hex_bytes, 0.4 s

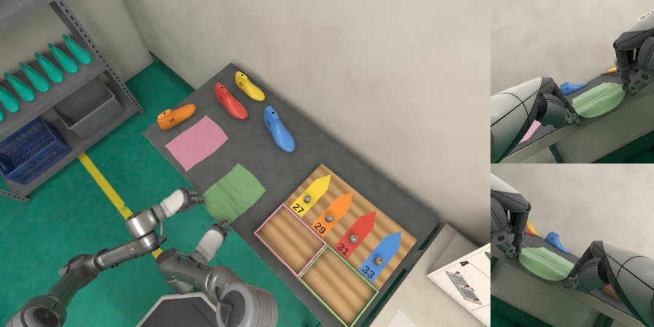R -149 966 183, 31 78 55, 57 -62 55, 0, tips 17 44 135, 18 58 136, 7 47 69, -11 45 62. L -243 965 278, 55 78 30, -57 61 -55, 0, tips 17 -42 136, 18 -55 136, 7 -48 68, -11 -46 60. Base. Camera 978, -7 91 40, 100 7 0

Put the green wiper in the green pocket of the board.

8048247E3800800800FFF80080080080080080080080D7F48008008008067D97E1800800800FFF8007F47FF8008008008008008008007EE7FE800800800
